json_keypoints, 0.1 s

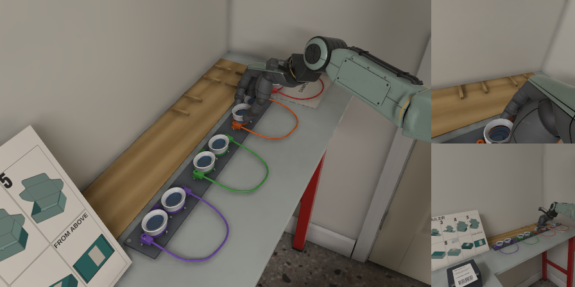R 561 -194 792, 32 32 -89, 72 -69 1, 24, tips 20 26 148, 20 85 150, 8 54 76, -13 52 68. Base. Camera 218 587 1428, 36 -66 -66, -88 -47 0
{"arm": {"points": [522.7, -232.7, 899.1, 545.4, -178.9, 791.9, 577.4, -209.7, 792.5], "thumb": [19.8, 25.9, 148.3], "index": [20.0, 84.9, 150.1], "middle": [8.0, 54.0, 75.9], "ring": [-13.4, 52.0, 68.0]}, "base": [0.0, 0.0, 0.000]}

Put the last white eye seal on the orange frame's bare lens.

{"arm": {"points": [522.2, -232.9, 894.3, 550.1, -184.2, 787.2, 571.5, -204.8, 787.5], "thumb": [20.7, 37.2, 146.4], "index": [21.5, 73.7, 148.0], "middle": [8.0, 54.0, 76.0], "ring": [-13.4, 52.0, 67.4]}}
